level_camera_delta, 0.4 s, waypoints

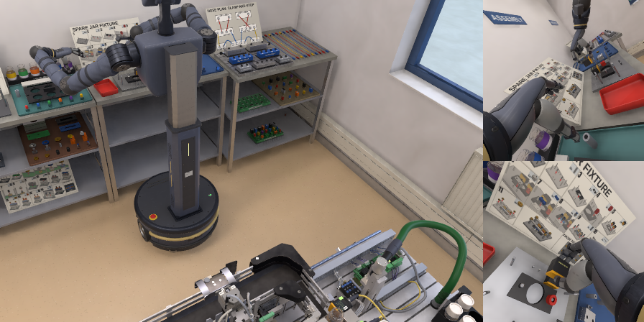R -572 1116 2173, 1 100 0, -53 0 85, 34, tips 15 22 124, 24 72 125, 6 72 125, -10 43 56, -22 42 51. L -853 1105 2038, 33 86 38, -56 50 -66, 96, tips 15 12 123, 21 -106 124, 4 -106 125, -13 -107 122, -28 -104 102. Base. Camera 1247, 5 65 76, 100 -8 0

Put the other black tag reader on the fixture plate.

R478550480500500501485t502522494i499489498m500489497r500500500l500500500 L500500500 B500500500
